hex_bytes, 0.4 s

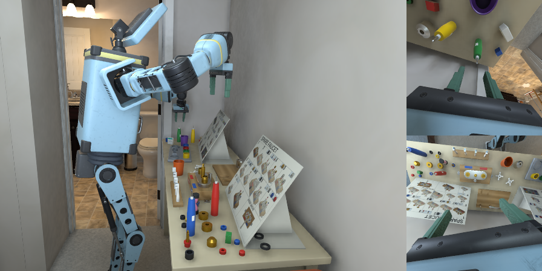R 71 85 1183, 0 100 0, -46 0 89, 110. L -157 353 2030, -8 95 31, -97 0 -26, 44. Base. Camera 1317, 1 22 98, 100 -4 0

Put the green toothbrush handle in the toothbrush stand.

8008008008008008000008397F38B87757D76B099F800800800
